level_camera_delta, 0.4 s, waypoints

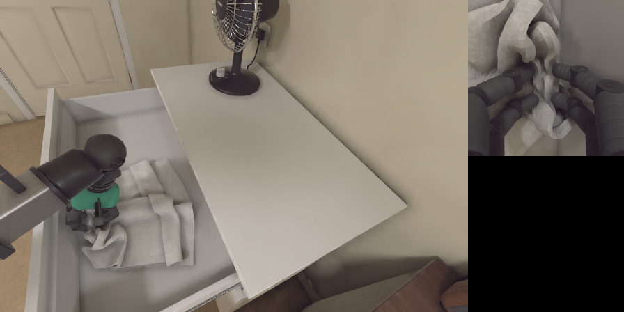R -309 559 231, -38 91 -19, -82 -42 -39, 16, tips 18 -18 146, 18 14 146, -18 13 147, -18 -16 145. Camera 602, 9 75 66, 99 -12 0

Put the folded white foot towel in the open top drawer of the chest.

R500500500500500500522t500489501i500512500m500513500r500486501
